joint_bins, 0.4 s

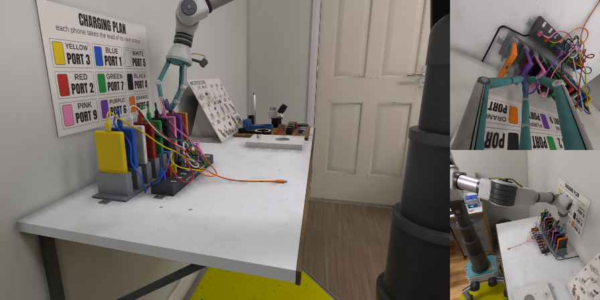R joints 87 47 -111 78 102 -51 -68, 682 -303 184, 16 25 -95, -9 97 24, 0, tips 0 -9 196, 3 3 199, -3 4 198. Torso joints 514. Base. Camera 214 562 286, 30 -92 -25, -95 -30 -2

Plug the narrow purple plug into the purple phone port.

139 128 108 147 100 141 173 98 128 128 128 128 127 127 128 128 128 128 128 128 128
